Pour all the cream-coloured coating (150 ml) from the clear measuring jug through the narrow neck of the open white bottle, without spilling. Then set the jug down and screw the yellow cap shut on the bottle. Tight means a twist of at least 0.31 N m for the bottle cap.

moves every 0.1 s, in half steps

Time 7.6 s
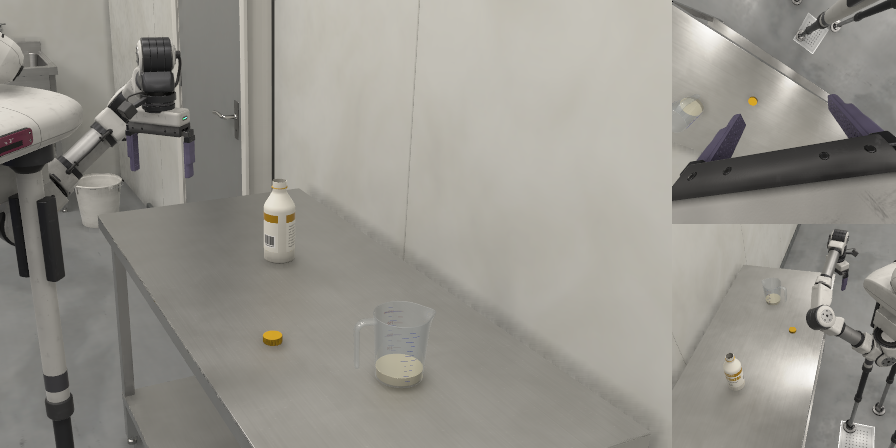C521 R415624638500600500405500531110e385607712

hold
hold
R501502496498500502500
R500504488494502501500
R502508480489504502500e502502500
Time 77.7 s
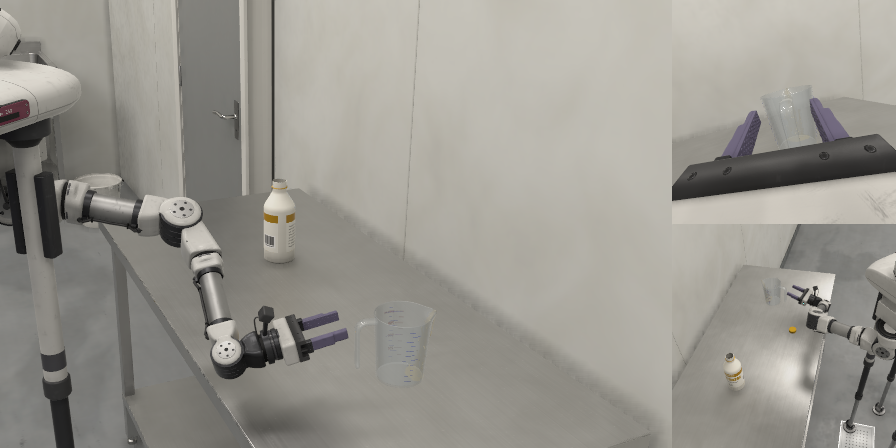C521 R507693612595477523524500403067e418662670

R496500499
hold
hold
R498498498
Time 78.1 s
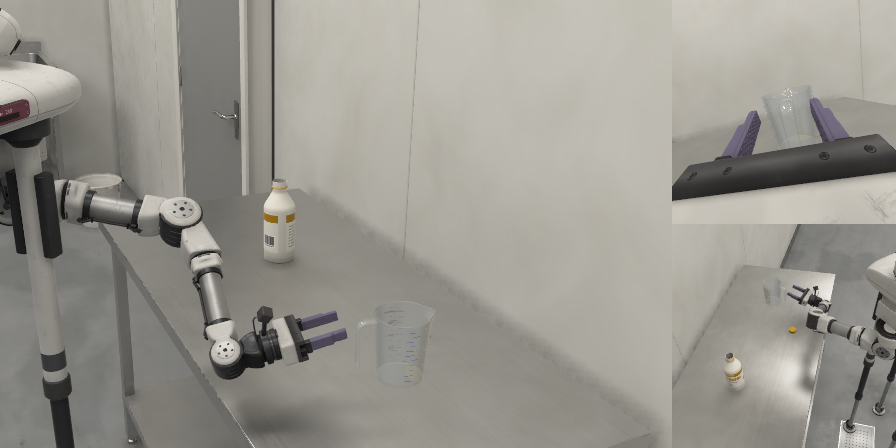C521 R507693612595477523524500403067e418663670

R495498497500500502500
R488500498497500505500
R482502500496500511500
R479502504497500518500e502480523
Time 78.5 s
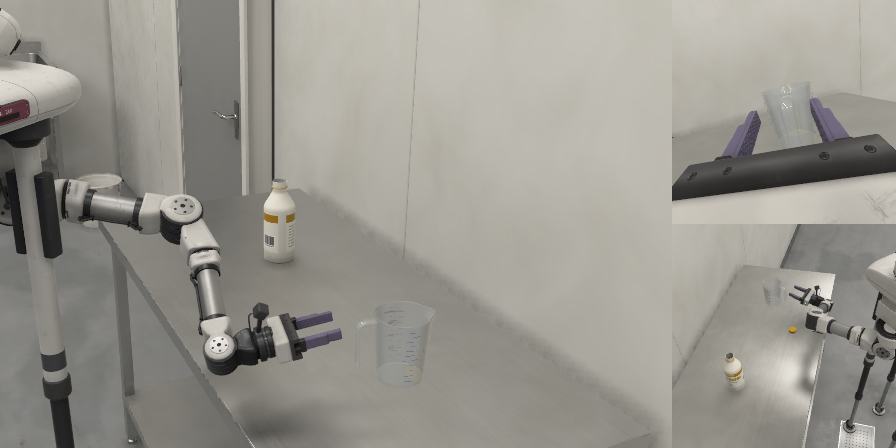C521 R504693612596484523524500403067e418662672

R476500508495500524500
R476502509492498529500
R477502514491496533500
R477504514489494535500
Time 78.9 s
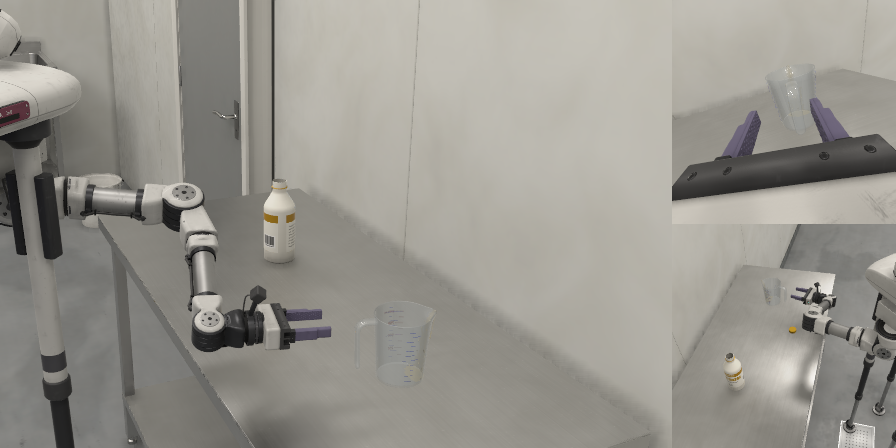C521 R499693615596507525526500403067e418657679

R477506514489490535500
R479506514489486535500
R480506517489482535500
R484508519488480532500
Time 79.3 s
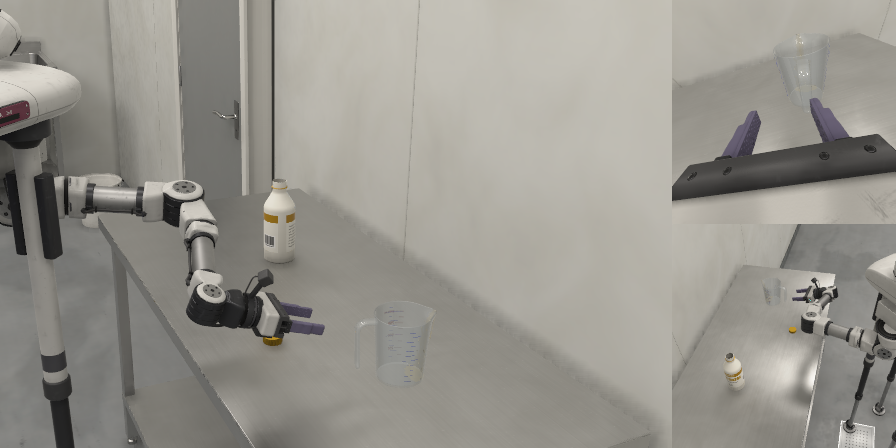C521 R494695618588533534536500407067e417656683

R484508519486478530500e501498494
R482506517486476528500
R480504517486476528500
R480506517485476526500
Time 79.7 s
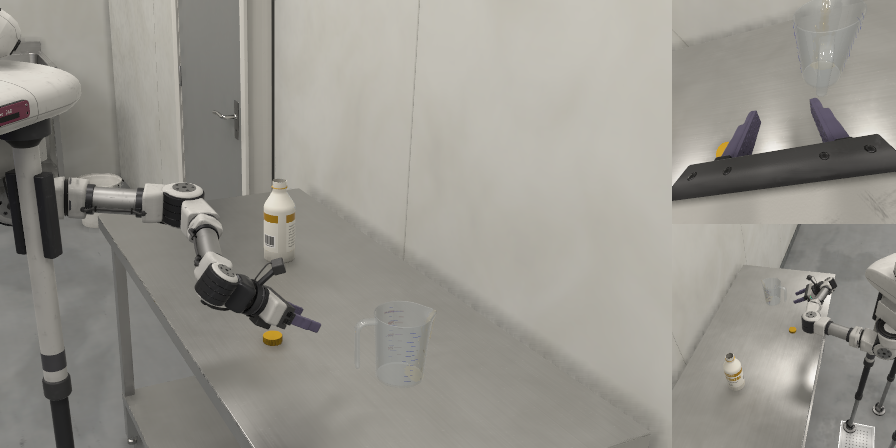C521 R490696622572555543552500415067e417656681

R483504515483474523500
R483506515483474523500
R483506515483474523500
R483504515482472521500e502488492
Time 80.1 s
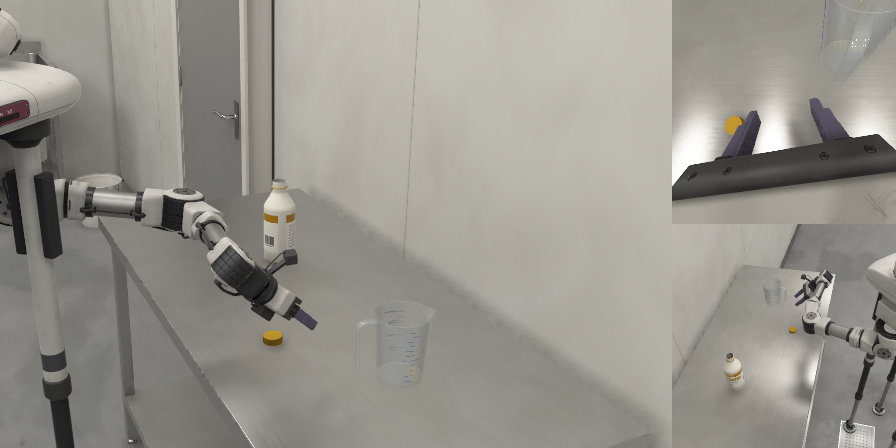C521 R486697625551572547568500426067e417659679

R483504515480472518500e503468496
R483504515480472517500e504462503
R483504515480470517500e503466505
R485502515481470515500e501466506
